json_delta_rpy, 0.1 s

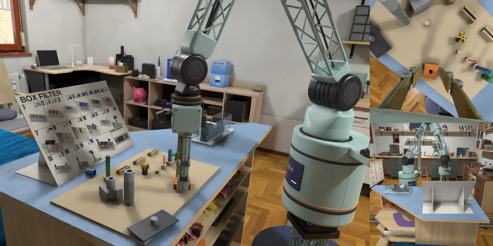R 634 206 41, 0 0 -100, -6 -100 0, 66. Base. Camera 751 1014 465, -14 -95 -29, -99 13 6

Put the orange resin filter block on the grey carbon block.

{"arm": {"grip": 0.19}}
